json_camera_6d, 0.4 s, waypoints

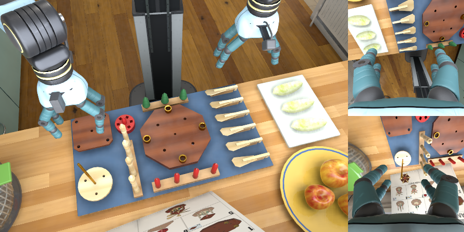R -199 16 565, 3 66 75, 99 -11 6, 72, tips 19 -45 132, 19 43 132, -19 43 132, -19 -43 132. L 172 -144 642, 0 51 86, -100 7 -4, 112, tips 19 66 131, 19 -66 131, -19 -66 131, -19 66 131. Base. Camera 738, 0 -51 -86
{"right": {"position": [-0.199, 0.016, 0.565], "rotation": [-0.119, -0.746, 0.656, 0.992, -0.109, 0.056], "gripper": 0.072, "thumb": [0.019, -0.045, 0.132], "index": [0.019, 0.043, 0.132], "middle": [-0.019, 0.043, 0.132], "ring": [-0.019, -0.043, 0.132]}, "left": {"position": [0.172, -0.144, 0.642], "rotation": [0.079, 0.859, -0.506, -0.997, 0.070, -0.037], "gripper": 0.112, "thumb": [0.019, 0.066, 0.131], "index": [0.019, -0.066, 0.131], "middle": [-0.019, -0.066, 0.131], "ring": [-0.019, 0.066, 0.131]}, "base": [0.000, 0.000, 0.000]}

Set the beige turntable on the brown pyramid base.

{"right": {"position": [-0.210, 0.055, 0.562], "rotation": [-0.150, -0.644, 0.750, 0.987, -0.141, 0.077], "gripper": 0.042, "thumb": [0.019, -0.028, 0.131], "index": [0.019, 0.027, 0.131], "middle": [-0.019, 0.027, 0.131], "ring": [-0.019, -0.027, 0.131]}, "left": {"position": [0.172, -0.144, 0.642], "rotation": [0.080, 0.858, -0.507, -0.997, 0.070, -0.038], "gripper": 0.112, "thumb": [0.019, 0.066, 0.131], "index": [0.019, -0.066, 0.131], "middle": [-0.019, -0.066, 0.131], "ring": [-0.019, 0.066, 0.131]}, "base": [0.000, 0.000, 0.000]}
